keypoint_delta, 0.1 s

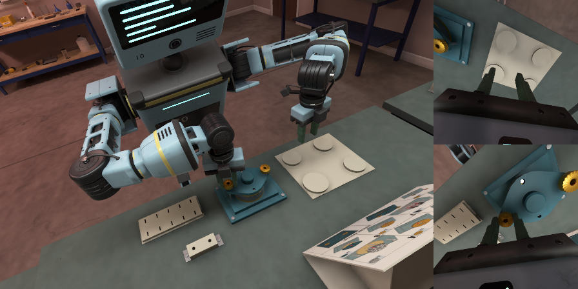R -59 570 450, 0 100 0, 100 0 4, 30. L 205 524 572, 0 100 0, 85 0 52, 44. Base. Camera 676, -11 67 74, 99 16 0

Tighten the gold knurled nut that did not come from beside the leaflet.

R501501501530500508469500492 L500500500 B500500500
